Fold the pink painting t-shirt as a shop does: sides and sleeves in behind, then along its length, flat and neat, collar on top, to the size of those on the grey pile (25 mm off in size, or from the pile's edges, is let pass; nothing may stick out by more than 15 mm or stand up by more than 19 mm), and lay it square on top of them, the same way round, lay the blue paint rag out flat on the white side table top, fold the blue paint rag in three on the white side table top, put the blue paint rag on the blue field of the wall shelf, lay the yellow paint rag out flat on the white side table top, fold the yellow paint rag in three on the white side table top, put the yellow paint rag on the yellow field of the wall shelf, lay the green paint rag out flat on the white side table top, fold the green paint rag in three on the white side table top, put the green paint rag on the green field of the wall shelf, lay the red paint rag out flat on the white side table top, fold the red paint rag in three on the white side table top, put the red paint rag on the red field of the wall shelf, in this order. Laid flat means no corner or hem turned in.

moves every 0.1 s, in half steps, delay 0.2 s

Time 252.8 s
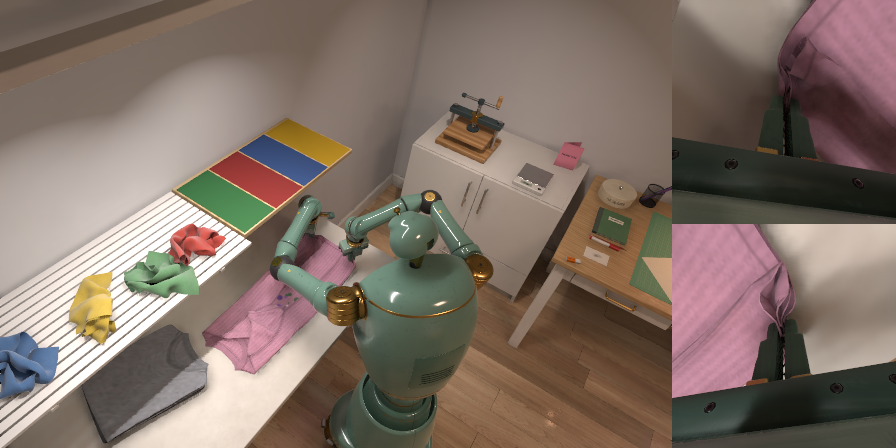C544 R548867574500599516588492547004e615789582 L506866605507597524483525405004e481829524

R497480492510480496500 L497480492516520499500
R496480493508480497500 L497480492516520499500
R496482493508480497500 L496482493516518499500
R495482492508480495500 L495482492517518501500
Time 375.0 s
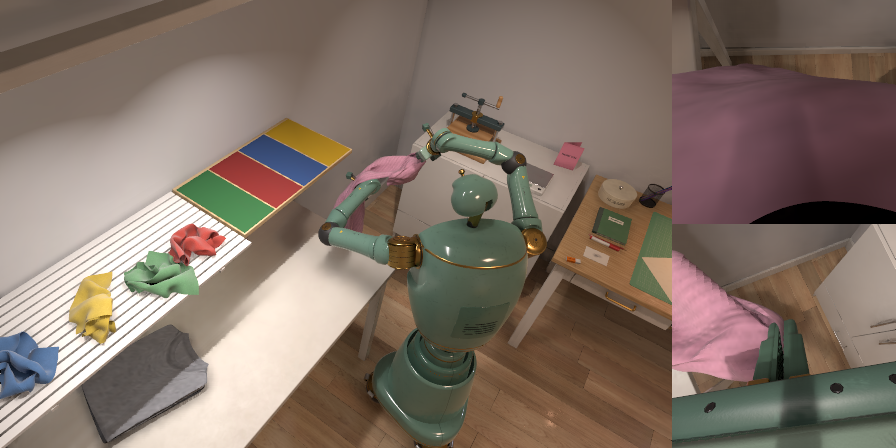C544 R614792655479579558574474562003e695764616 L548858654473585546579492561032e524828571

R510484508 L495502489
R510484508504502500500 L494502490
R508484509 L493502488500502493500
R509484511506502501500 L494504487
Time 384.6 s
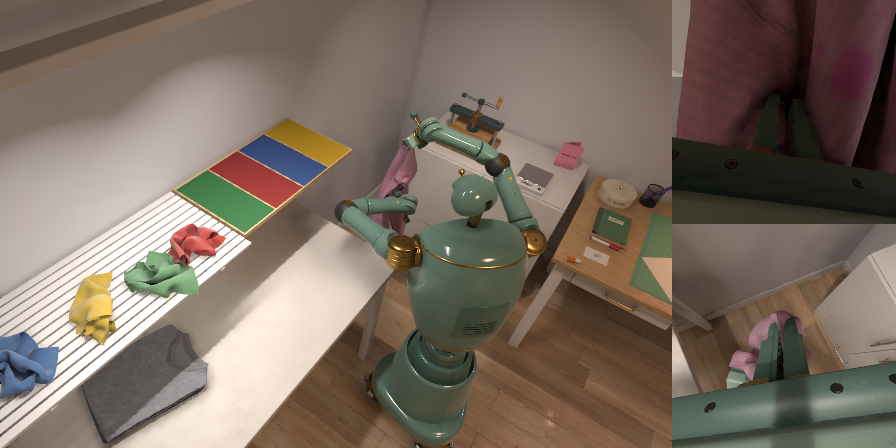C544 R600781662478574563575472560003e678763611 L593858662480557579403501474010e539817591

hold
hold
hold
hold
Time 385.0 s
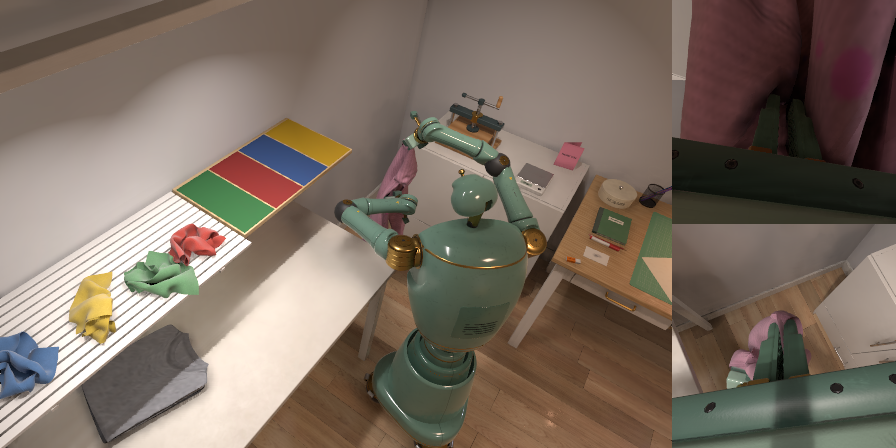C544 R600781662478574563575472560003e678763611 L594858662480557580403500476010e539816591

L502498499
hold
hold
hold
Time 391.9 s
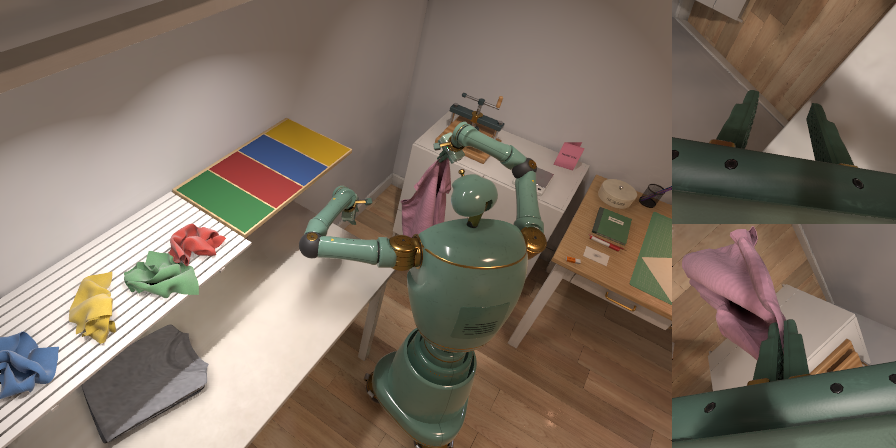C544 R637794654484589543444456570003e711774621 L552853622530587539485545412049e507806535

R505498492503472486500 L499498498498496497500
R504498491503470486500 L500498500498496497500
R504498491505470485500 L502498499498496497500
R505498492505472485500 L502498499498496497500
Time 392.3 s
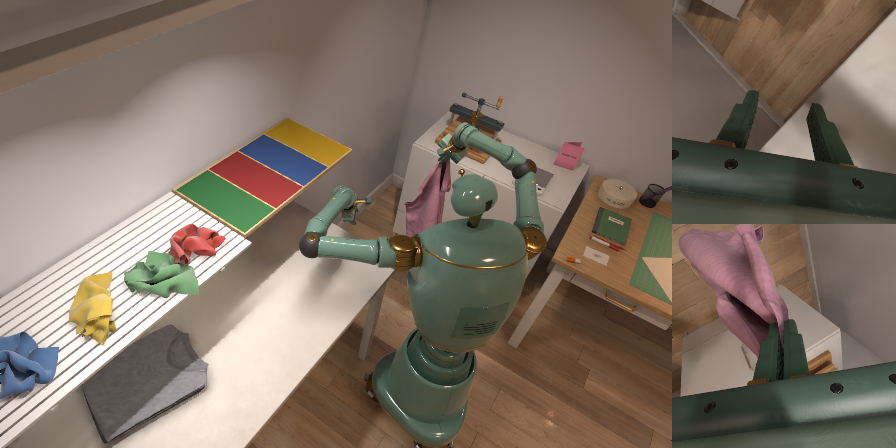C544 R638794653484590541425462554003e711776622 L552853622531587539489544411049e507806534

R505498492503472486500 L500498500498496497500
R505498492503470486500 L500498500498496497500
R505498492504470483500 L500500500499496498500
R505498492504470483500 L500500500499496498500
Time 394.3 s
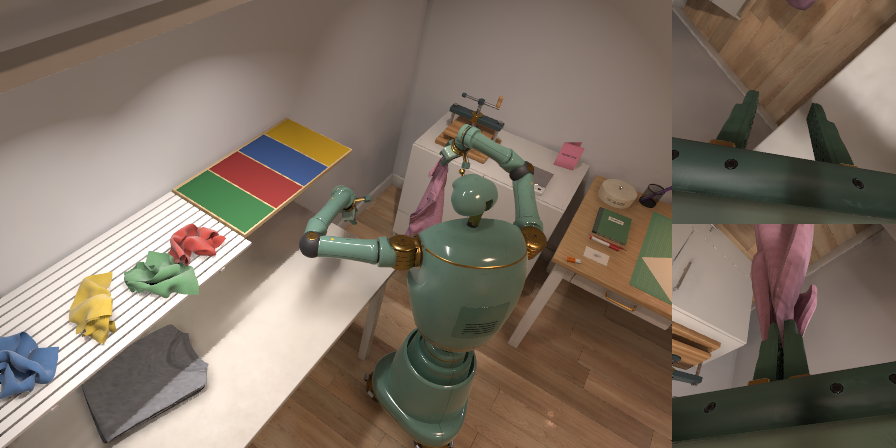C544 R639793648485591540414509449003e711779623 L552853622532587538496541409049e507805534

R502496496504470488500
R502498496504472488500e500500500
R501500497503478489500
R501498497503484493500
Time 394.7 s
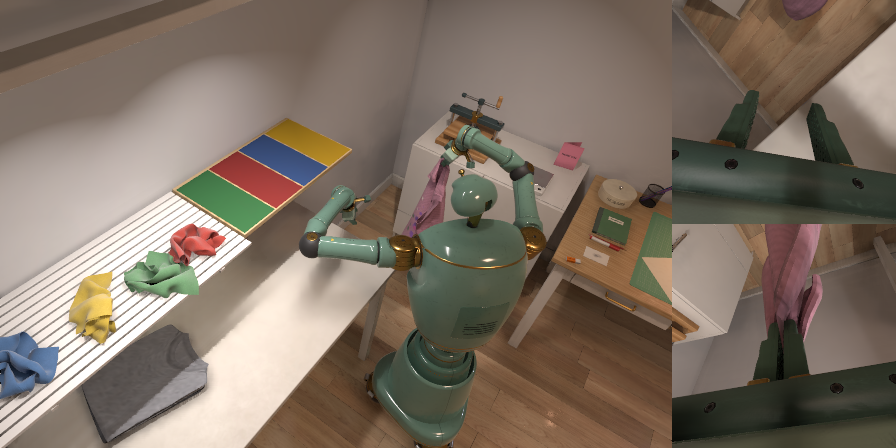C544 R639794647485591540432520429003e711779623 L552853622532587538496541409049e507806534

hold
hold
hold
hold
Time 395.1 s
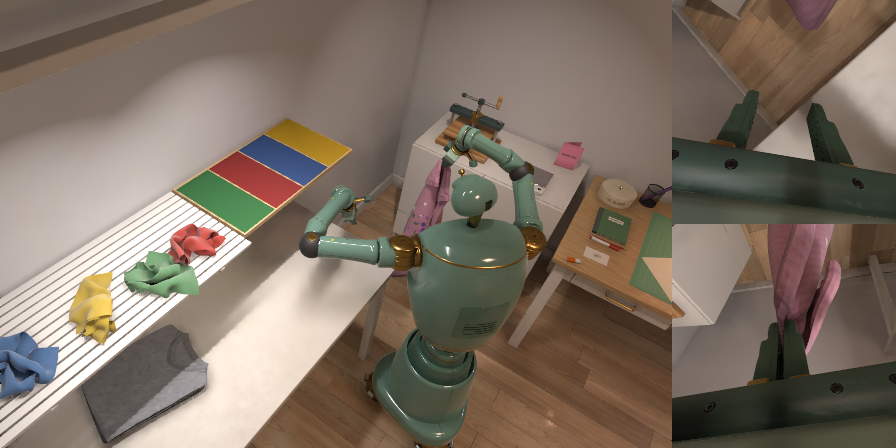C544 R639794647485591540440524423003e711780623 L552853622532587538496541409049e507806534

hold
hold
hold
hold
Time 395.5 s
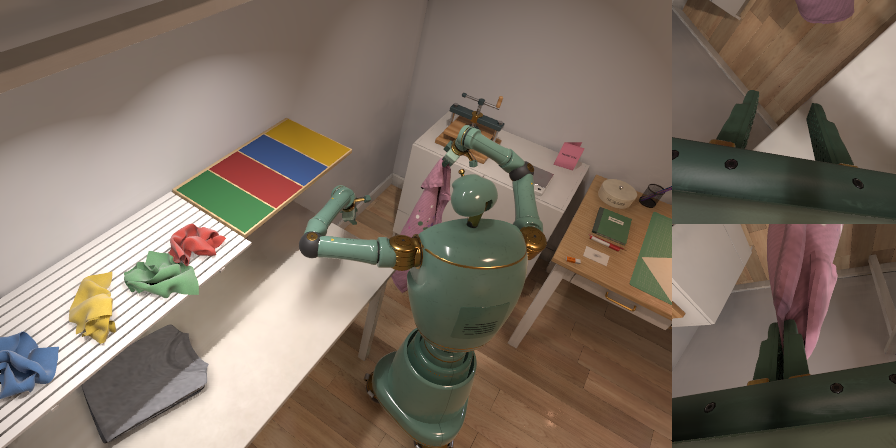C544 R639794647485591540440524424003e711780623 L552853622532587538496541409049e507806534

B492497503
B479491508
L503494493500500500500 B466485513
B459481517
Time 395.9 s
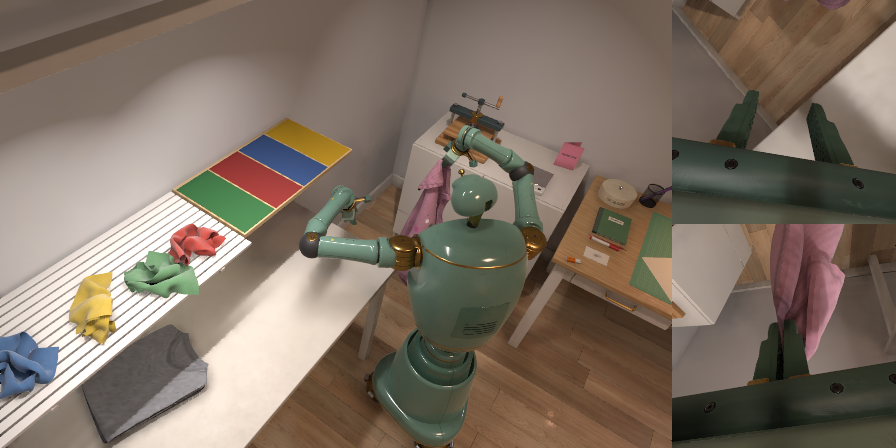C544 R639794647485591539440524423003e711780622 L552854622532587538496541409049e507806533

B459482516
B468487512
B482493506
R496502505
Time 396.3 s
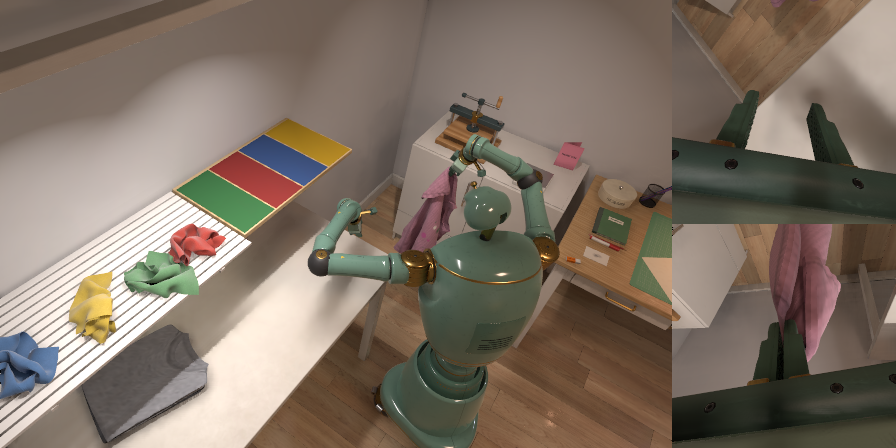C544 R644793630483590539444524421003e716780610 L557853601531587539500541409049e516805512

hold
hold
hold
hold
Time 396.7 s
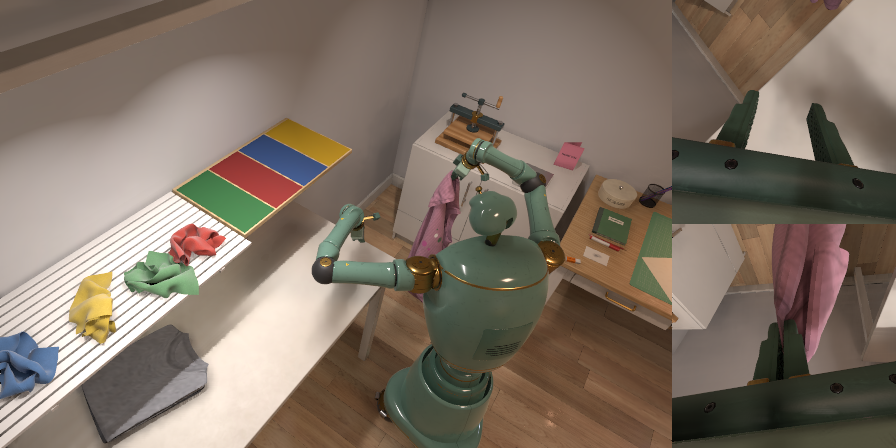C544 R645794627483591539444524420003e717780607 L559853597530587539501541409049e519806507

hold
hold
hold
hold
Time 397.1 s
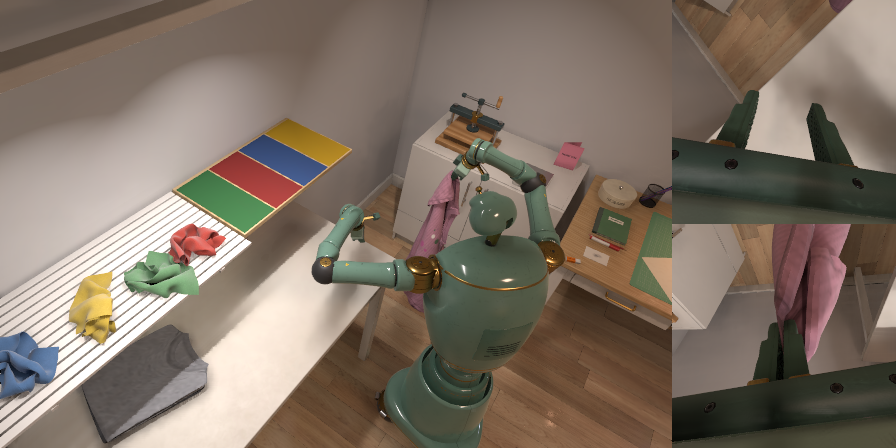C544 R645794626483591539444524420003e717780607 L559853597530587539501541409049e519806507

hold
R501496497 L500496500
R501490497e502488496 L501492497e502496499
R501484497 L501484497
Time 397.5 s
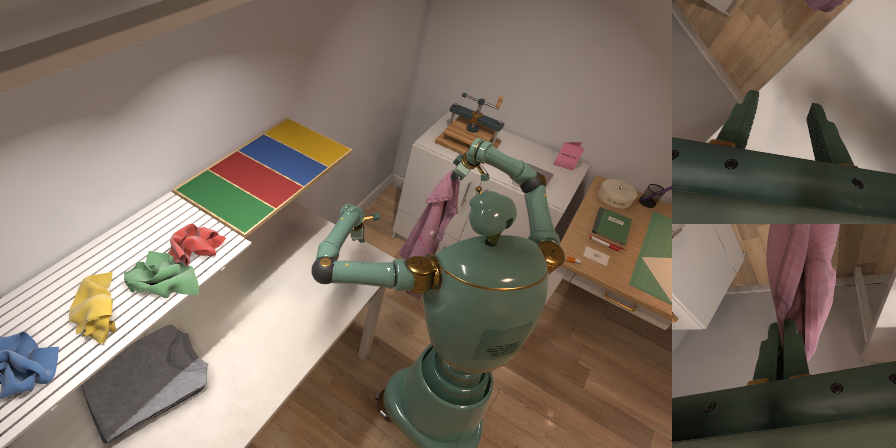C544 R645794626483591539444524420003e717779607 L559853597530587539501541409049e519806507

R502476496e505472490 L501478497e502484499
R501472497e506464487 L500472500e503478498
R501464497e505460485 L500464500e503470498
R501460494e502460485 L501462497e503468498
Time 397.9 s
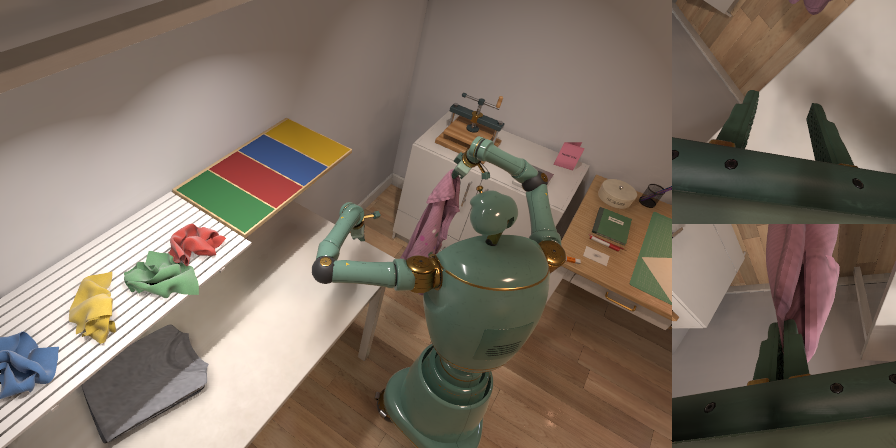C544 R645790626483591539444524420003e718773604 L559849597530587539501541409049e519802506

R502456499e502458485 L502456499e504468495
R502450499503500501500e501452483 L502450499501500502500e505462497
R501444497e500446481 L501444497e505458497
R501444497e498448482 L501446497e505460497
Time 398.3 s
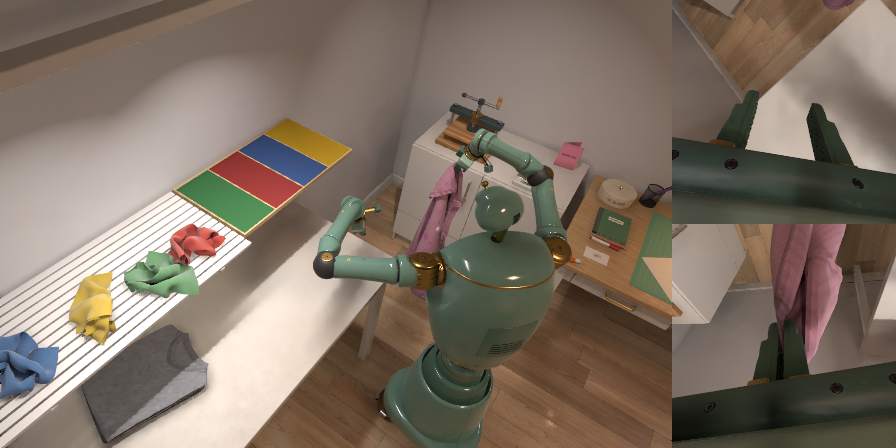C544 R645782626483591539444524420003e718766602 L559841597530587540501541409049e520797506

R499450498e499454484 L500452500e505460497
R500458500e499458487 L500458500e505460497
R502456499e499456487 L500456500e505460497
R501452497e499456487 L502454499e505460497
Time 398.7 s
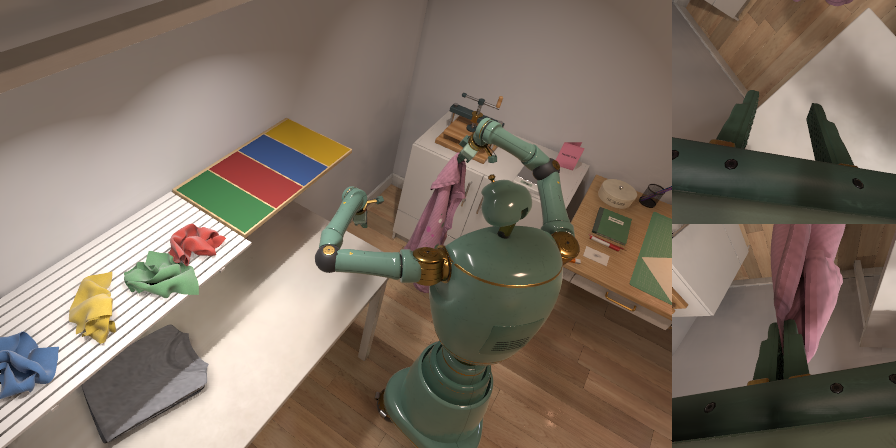C544 R645770626483590540444525421003e718755598 L559830596530587540501542409049e521788506

R501450497e499454487 L501452497e505458497
R502452499e499454487 L499452498e505458497
R502452499e499456487 L500454500e503458498
R502464499e499466491 L502466499e503466498
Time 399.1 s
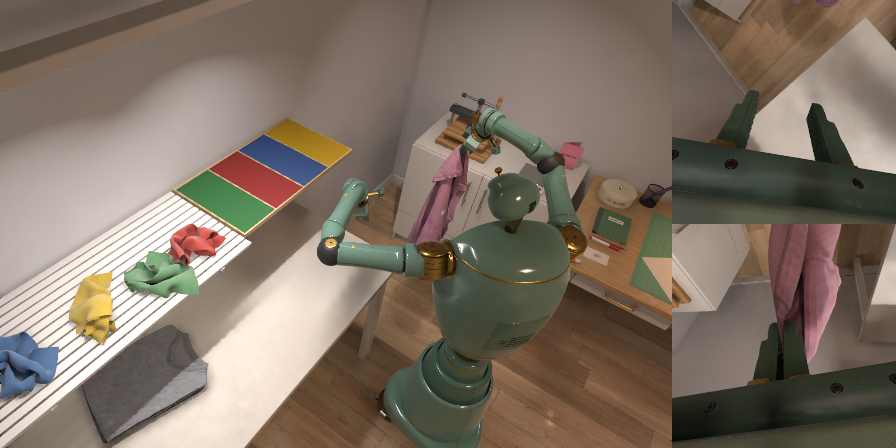C544 R645761625483590540444525421003e718745595 L559820596530587540501542409049e522779505

R500464500e499464491 L500462500e503468498
R500458500e496460490 L500458500e503466498
R501460497e497464492 L502460499e503466498
R501464497e497466492 L501466497e503466498
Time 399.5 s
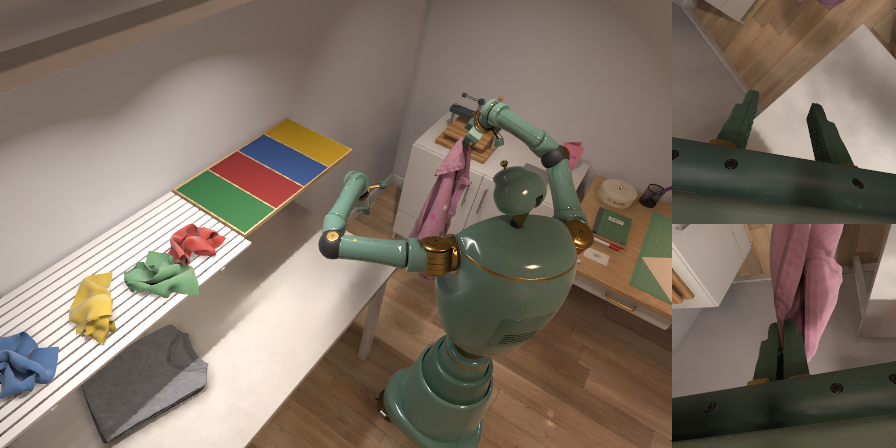C544 R645751626483590540444525421003e717734592 L559810597530587540501542409049e523769505

R500464500e497466492 L500466500e503468498
R500462500e497464492 L500462500e504468500
R501460497e497462492 L501462497e503466498
R501462497e499464494 L502462499e503466498
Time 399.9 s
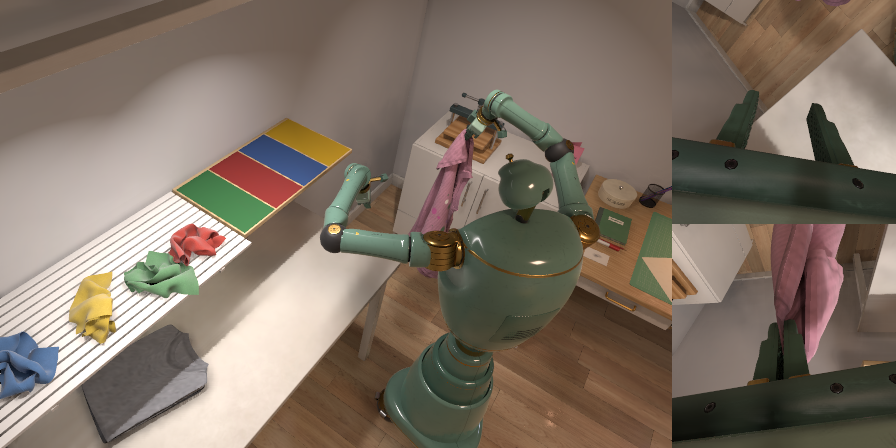C544 R645743626483590540444525421003e717727590 L559802597530587540501542409049e524762505

R502460499e499462494 L502460499e504464500
R501454502e497456492 L500454500e504458500
R502454499e497454492 L500454500e504458500
R501454497e497456492 L500456500e504460500
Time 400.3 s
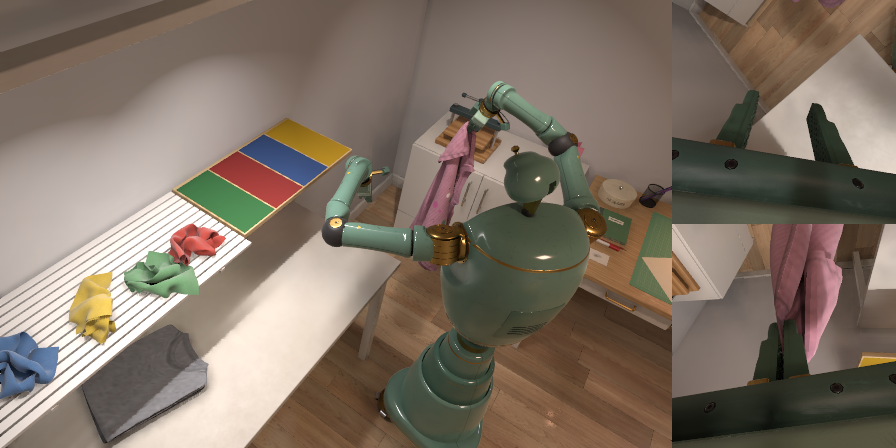C544 R645734626483590540444525421003e716718589 L559793597530587540501542409049e525753505

R500458500e499458494 L500460500e503460498
R500456500e497456492 L502456499e503460498
R502460499498500501500e497462495 L501460497e502464499
R501464497e498466497 L499464498e502468499
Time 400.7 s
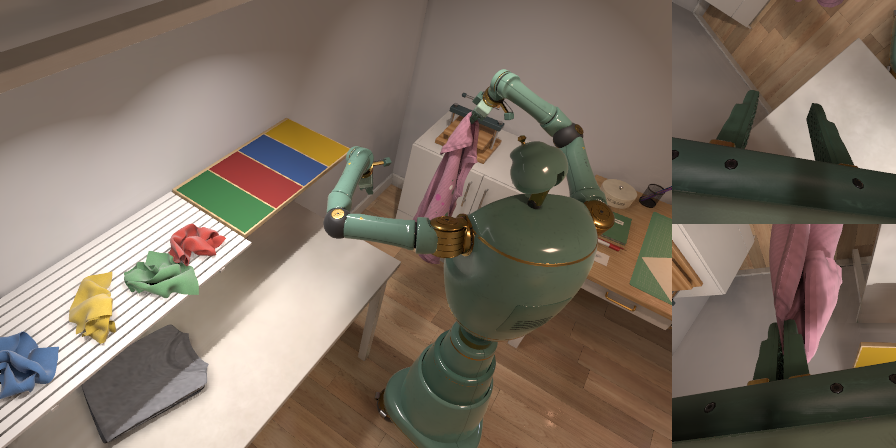C544 R645726626483590540444525421003e716711588 L559785597530587540501542409049e526747505

R499462498e498464497 L500464500e503468501
R500460500e498460497 L500460500499500498500e503464501
R502458499e498458497 L502458499e503460501
R502456499e498458497 L502458499e502462499
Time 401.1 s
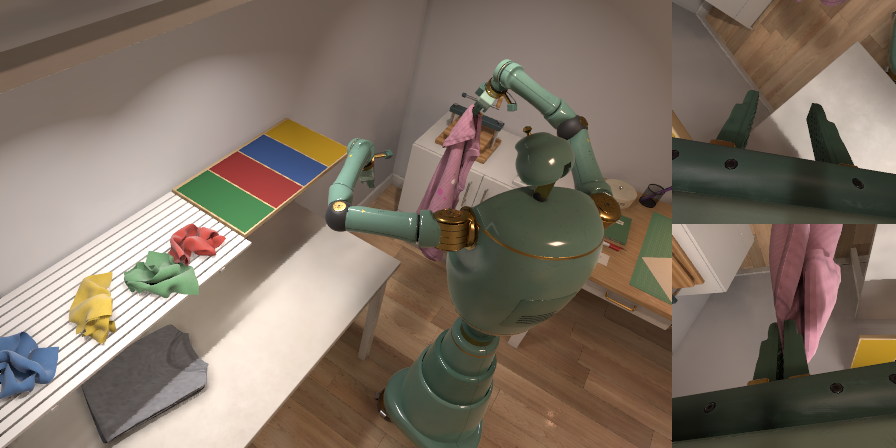C544 R645716626483590539444524420003e716700586 L559776597530587540501541409049e526737505

R502456499e497456495 L502456499e502462499
R501466497e498466497 L499466498e502468499
R500468500e499470498 L500470500e502472499
R500464500e499466498 L500466500e503470501
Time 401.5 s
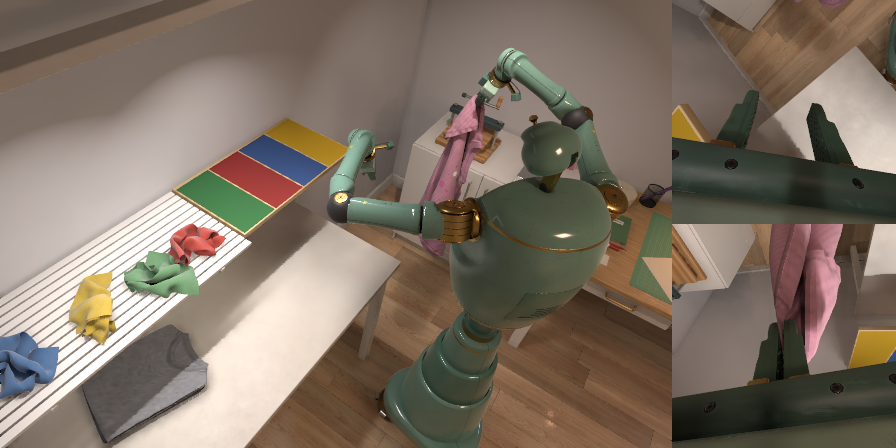C544 R645708626483590539444524420003e715692585 L559767597530587540501541409049e527729505

R502460499e499460498 L502460499e502466499
R502460499e499462498 L501460497e502464499
R502464499e499464498 L501464497e502466499
R501468497e500468500 L500470500e503470501
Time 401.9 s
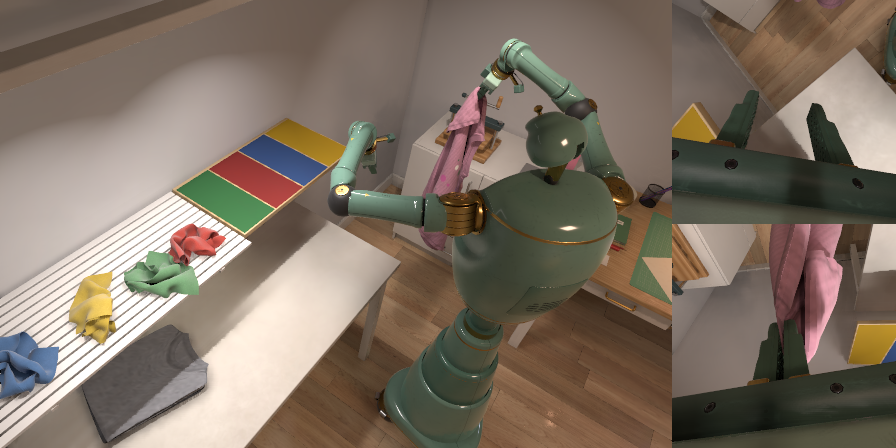C544 R645701626483590539444524420003e715686585 L559761597531587539501541409049e527724505

R500476500e501472502 L500476500e503474501
R500482500 L502482499
R502490499e500490500 L502490499e500494500
hold
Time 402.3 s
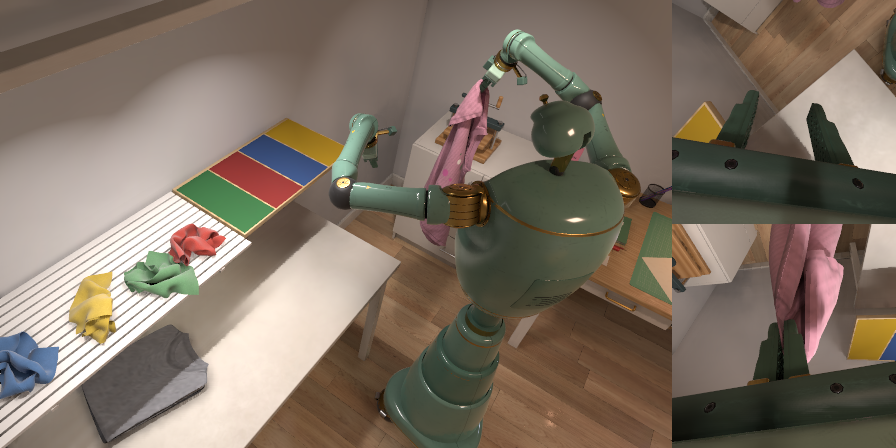C544 R645694626483590539444524420003e715678585 L559754597530587539501541409049e528716505

R501494497500500500500
hold
hold
hold
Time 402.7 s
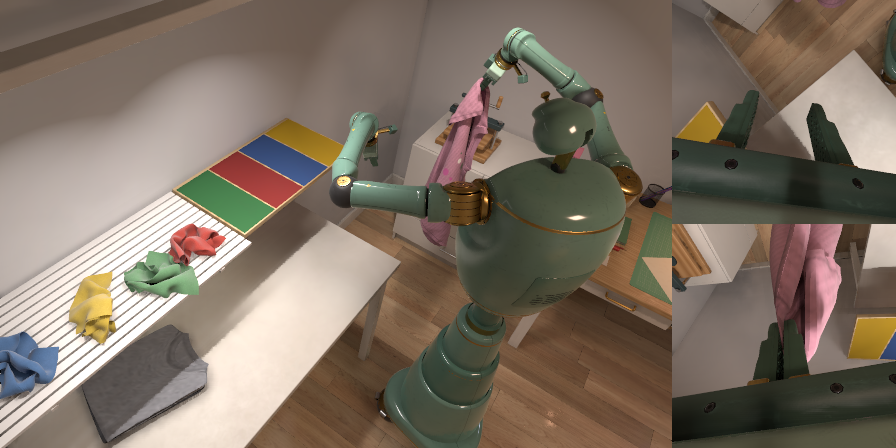C544 R645694626483590539444524420003e715678585 L559753597530587539501541409049e528716505

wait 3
B499501502
B498505510
B496511522
B494518533
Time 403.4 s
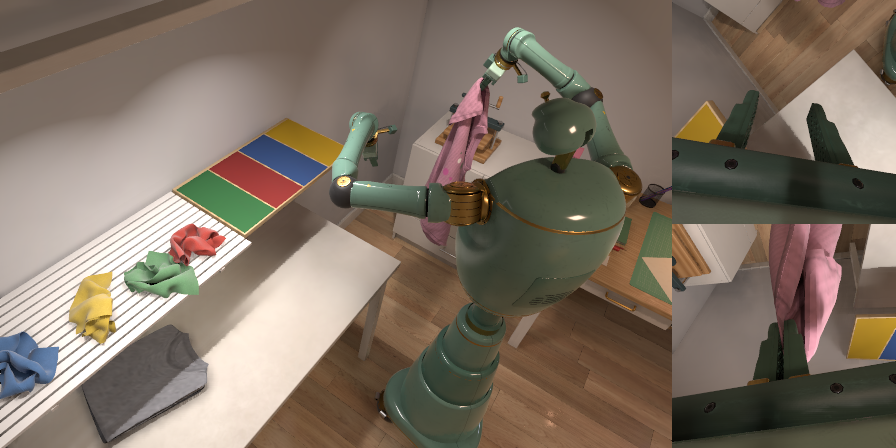C544 R643694626482590539445524420003e713678585 L557753595530587540502541409049e527716503

B492524543
B489529553
B488532561
B486535567
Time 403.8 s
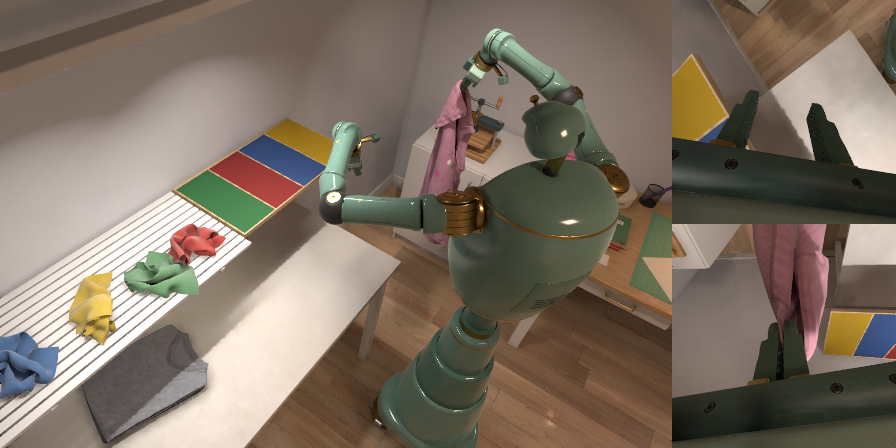C544 R616694616478591536456524413003e692678585 L535753575525587543514541410049e518716479

B485538571
B485538571
B485538572
B486536568
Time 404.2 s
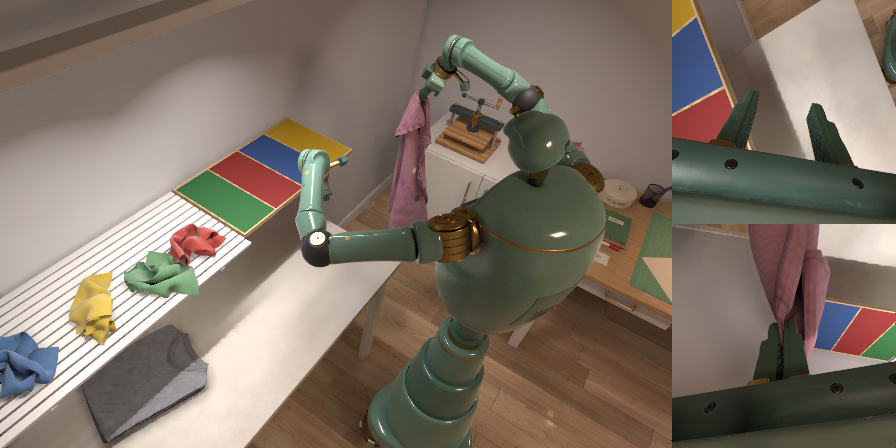C544 R582694597471591531473524407003e667678581 L510753541516587547530541414049e511716450

B487535565
B489530557
B491526549
B493521539
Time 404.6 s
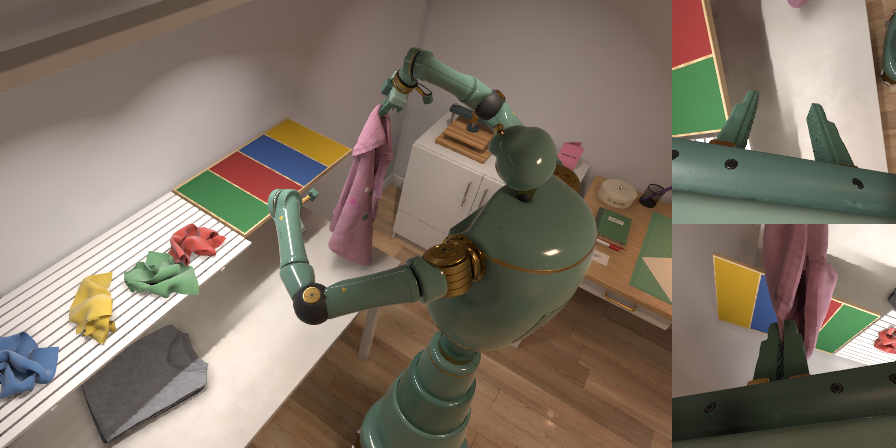C544 R549694568466591525492524403003e635678570 L490753499507587550547541422049e509716409

B495515527
B497508515
hold
hold
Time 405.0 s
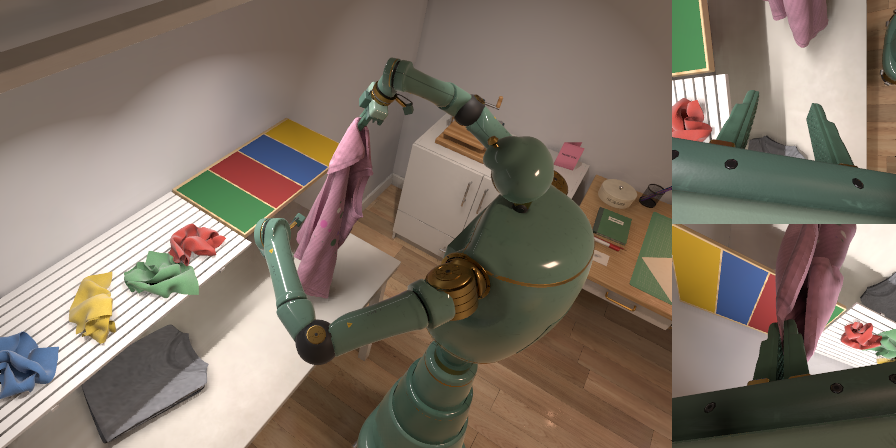C544 R534694551463591522502524403003e617678561 L483753476501586550555541427049e512716386

hold
hold
hold
hold
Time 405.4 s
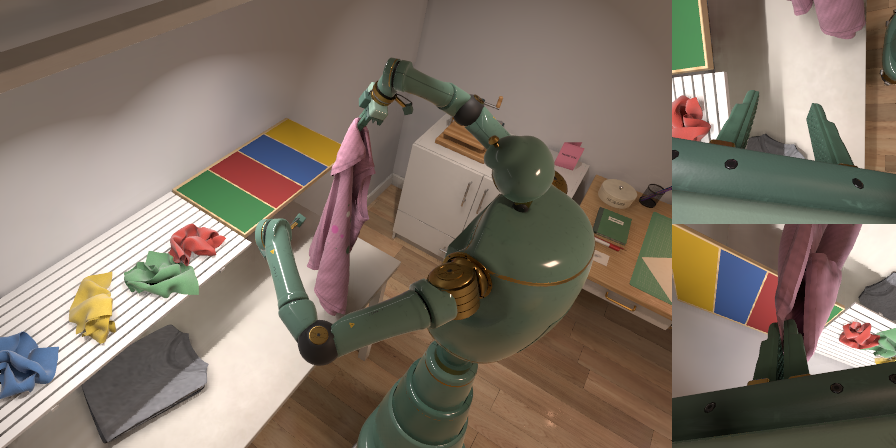C544 R535694551463590521503524403003e616678560 L483753477501587550555541427049e513716384

hold
hold
hold
hold
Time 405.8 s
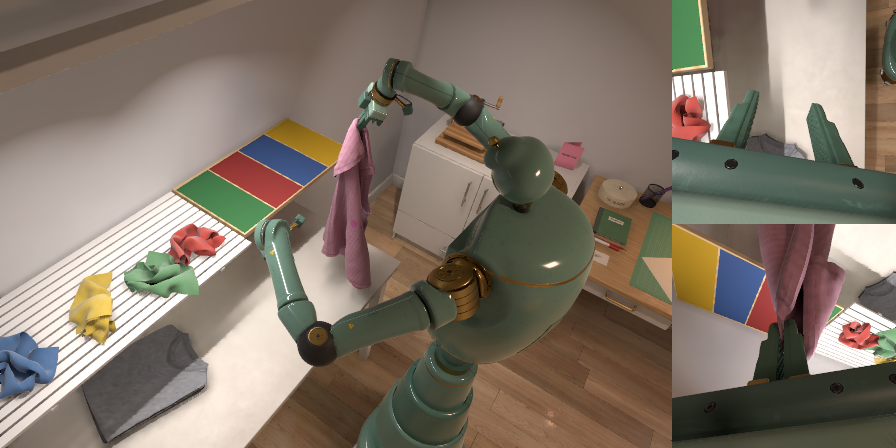C544 R534694551463590521503524403003e616678560 L483753476501587550555541427049e513716384

hold
hold
hold
hold
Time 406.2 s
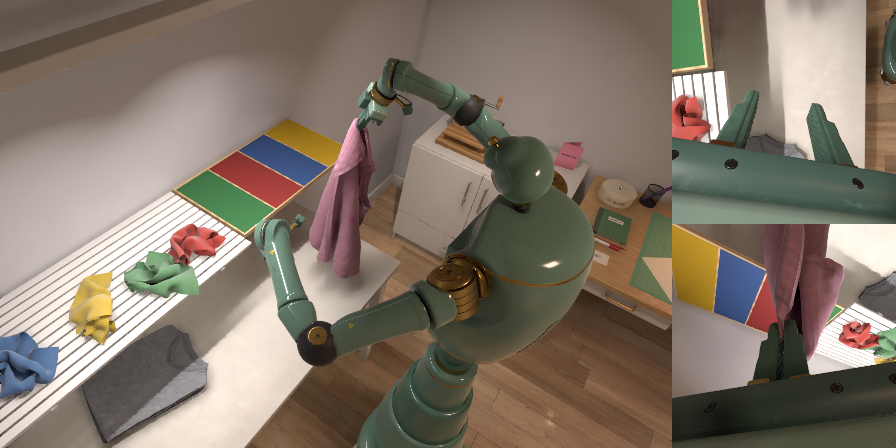C544 R534694551463590521503524403003e616678560 L483753476501587550555541427049e513716384

hold
hold
hold
hold
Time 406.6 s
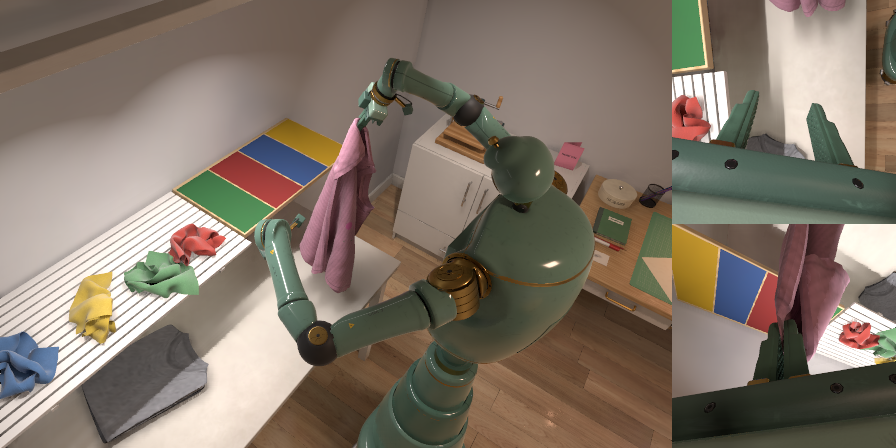C544 R534694551463590521503524403003e616678560 L483753476501587550555541427049e513716384

hold
hold
hold
hold
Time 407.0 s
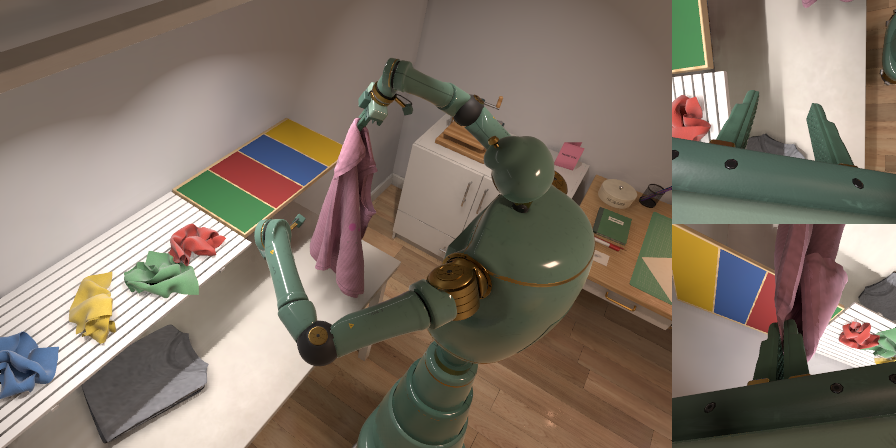C544 R534694551463590521503524403003e616678560 L483753476501587550555541427049e513716384

hold
hold
hold
hold
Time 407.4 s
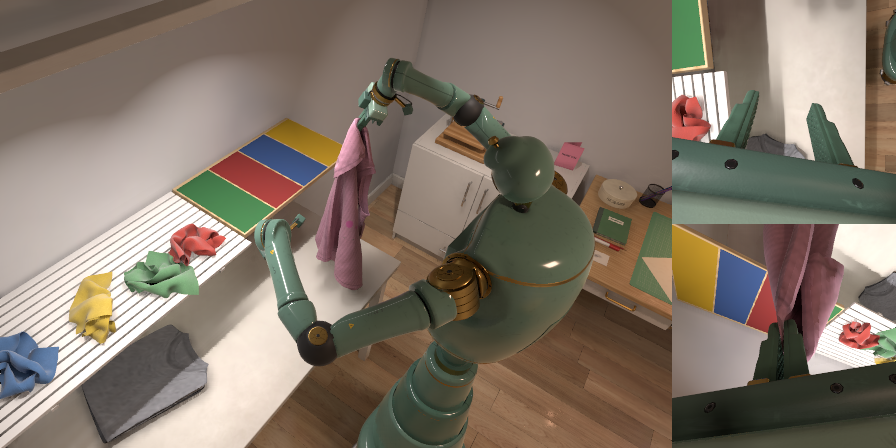C544 R534694551463590521503524403003e616678560 L483753476501587550555541427049e513716384

hold
hold
hold
hold
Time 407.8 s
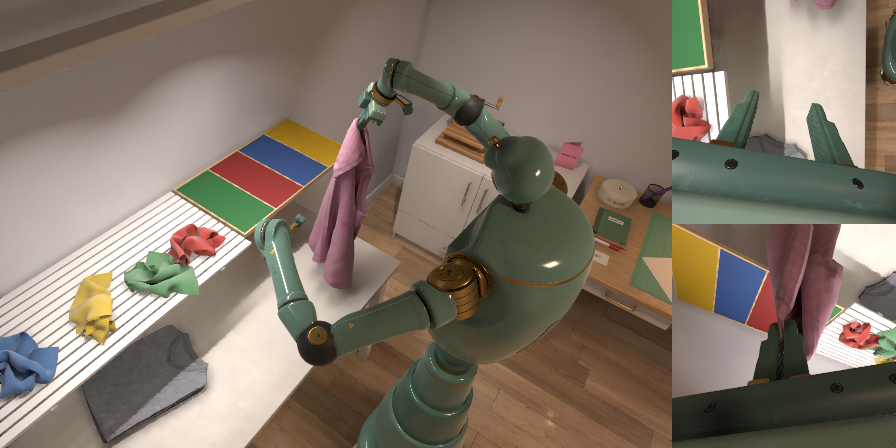C544 R534694551463590521503524403003e616678560 L483753476501587550555541427049e513716384

hold
hold
hold
hold
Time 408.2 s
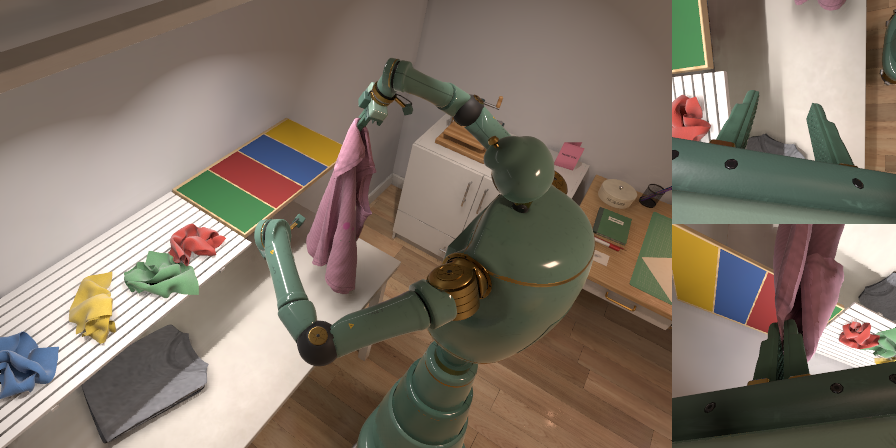C544 R534694551463590521503524403003e616678560 L483753476501587550555541427049e513716384

hold
hold
hold
hold
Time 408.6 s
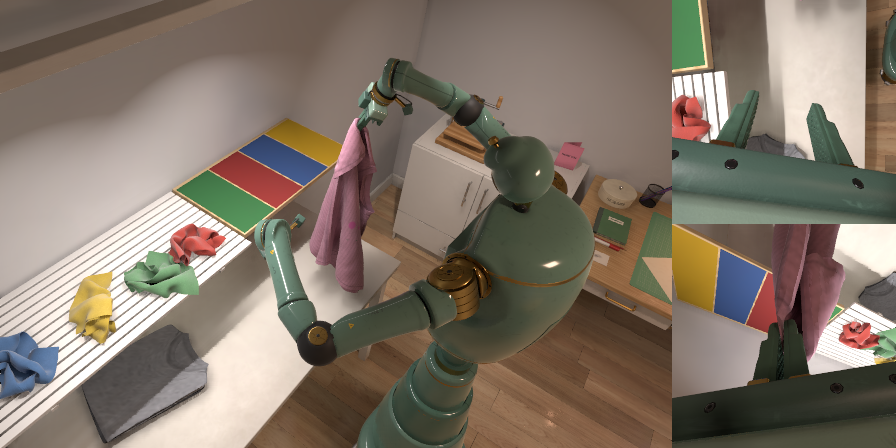C544 R534694551463590521503524403003e616678560 L483753476501587550555541427049e513716384

hold
R502498499498504501500 L510502505502498496500
R501496497497510502500 L521504511504494495500
R500496496493518504500 L532510518506490491500
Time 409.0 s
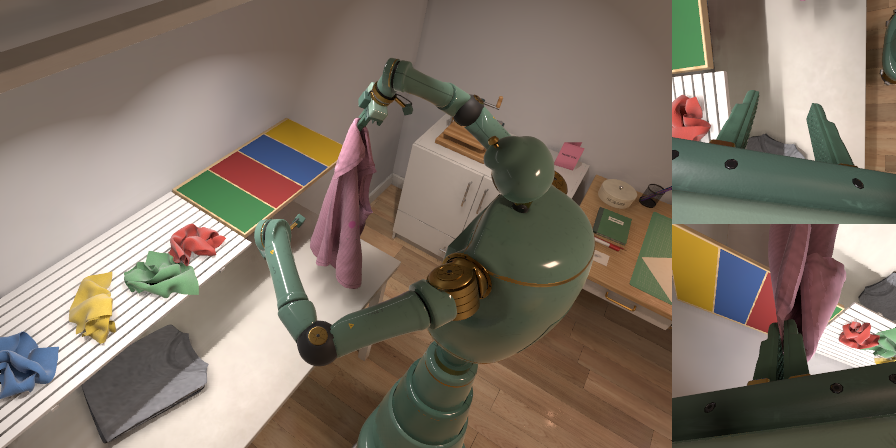C544 R534694551463591521501523403003e616678560 L484753477502586550556541428049e513716384

R500496496492522505500 L542514521509486488500
R500494496490524506500 L548514524511486484500
R498494497490526506500 L550512523512486485500
R497494495490526506500 L549512526510486486500
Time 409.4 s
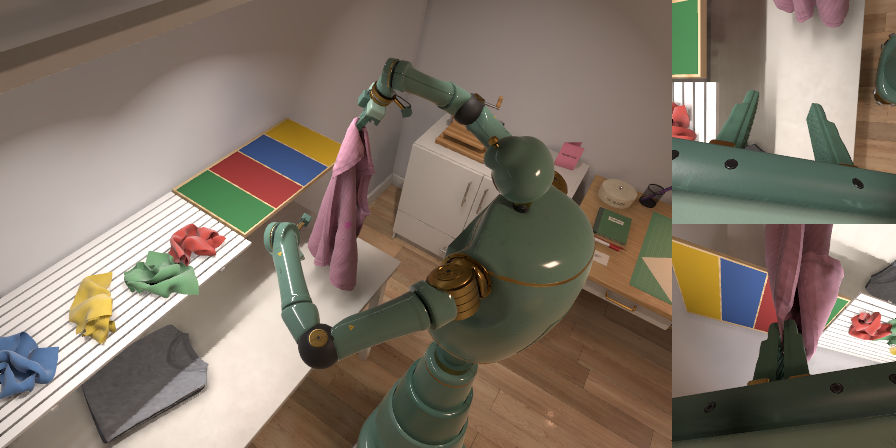C544 R534693550463591521486517403003e616676559 L492756481504583556566540436049e513718383

R497494495490524506500 L546512525509484485500
R500494496490524506500 L546514525511486484500
R500494496490524506500 L549516526510486486500
R499494494492524505500 L549514529509486485500
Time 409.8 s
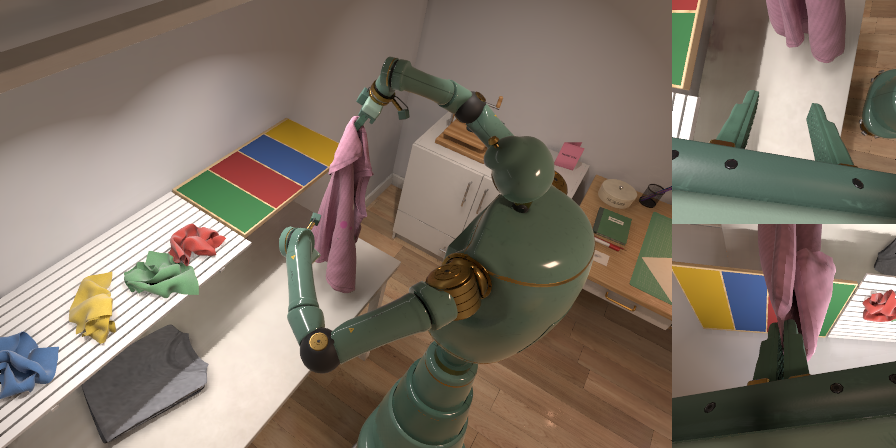C544 R533692550463591521468510406003e616674558 L501759486506578562576537446049e514720382

R497496495492524505500 L548512531510486482500
R498496497490524506500 L547516534509486480500
R499496498490524506500 L547516537509486480500
R499494498490526506500 L549516540510486478500
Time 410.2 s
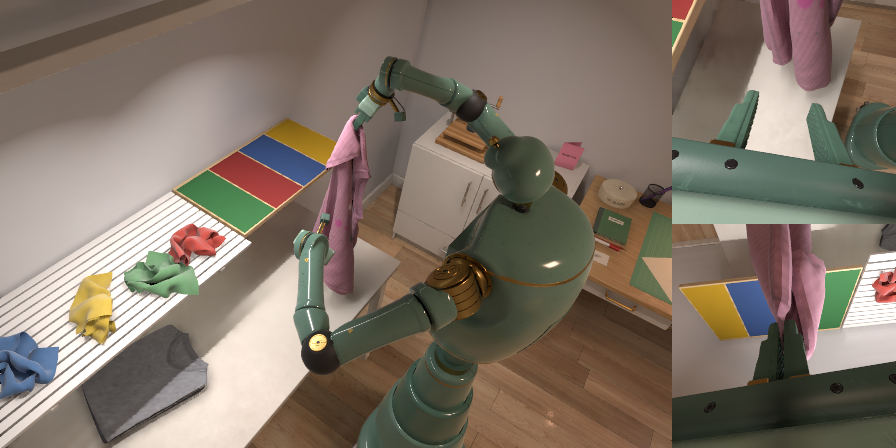C544 R532691549464591522449500414003e616672557 L512763494509572569587529459049e515726385

R500494496490526506500 L551514541510488478500
R499496494490524506500 L551514541510488478500
R499496494490524506500 L550514542510486478500
R500494496490524506500 L549516540508486479500
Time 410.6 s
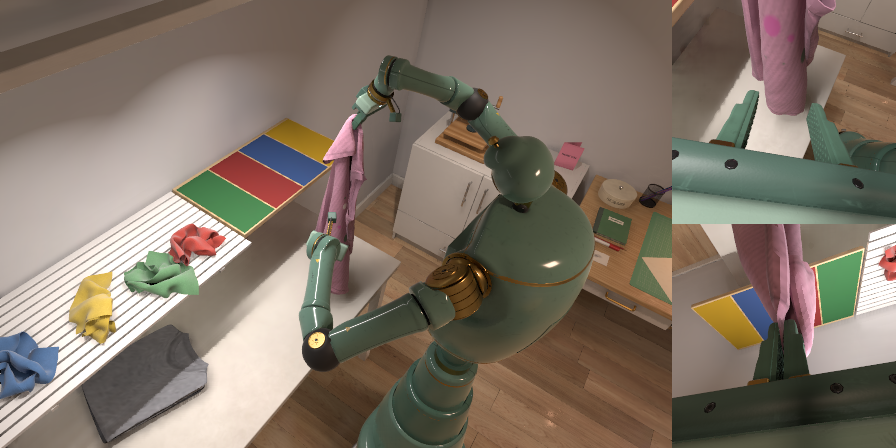C544 R532691548464591522434491425003e616670556 L523766503513565575594516469049e515732390

R501496497492524505500 L544514536509486480500
R501498497493520504500 L537510529507488484500
R500496496495512503500 L526506519505492490500
R500496496497506502500 L514502510
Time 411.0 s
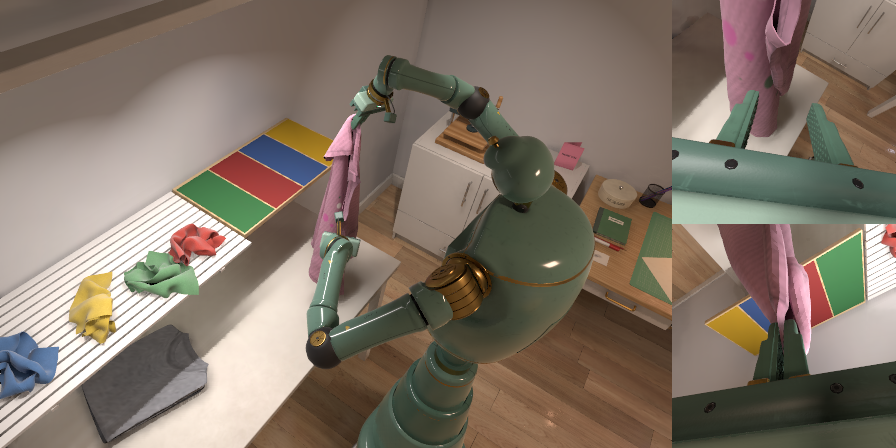C544 R532690548464591522423484439003e616668555 L533770511515559580598503480049e518741396

L504500502502500499500
hold
hold
hold
